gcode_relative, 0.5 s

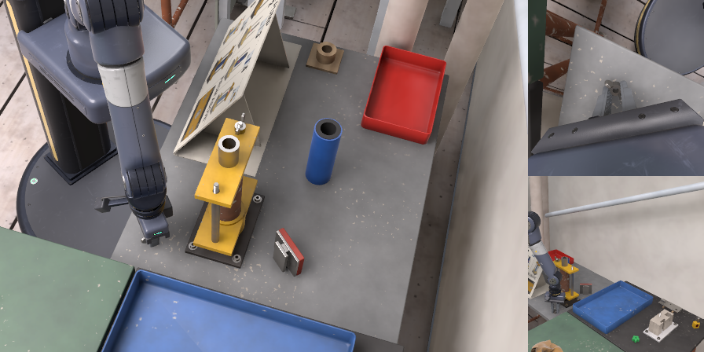R 422 -173 754, -1 0 -100, -94 34 1, 19. Base. Camera 1044 -571 2080, -36 42 -83, 70 72 6

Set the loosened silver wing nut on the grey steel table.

G91 G1 X-0.7 Y-0.1 Z0.1 A0.1 B-0.2 C0.0 S33.5
